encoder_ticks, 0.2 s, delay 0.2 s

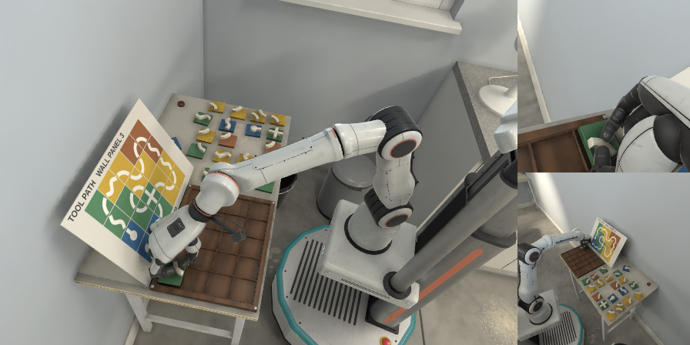R joints -35 16 96 15 38 -44, 562 438 33, 1 6 -100, 60 80 5, 0, tips 25 51 154, 26 80 156, 9 64 89, -14 61 79, -31 59 72. Torso joints 281. Base. Camera 312 756 930, 14 -62 -77, -93 -35 11
1653,2228,3138,2219,2476,1547,0,25,51,154,26,80,156,9,64,89,-14,61,79,-31,59,72,281,0,0,2048

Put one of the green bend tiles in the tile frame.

1653,2234,3152,2237,2455,1537,0,26,58,151,27,75,154,9,64,89,-14,61,79,-30,59,73,281,0,0,2048
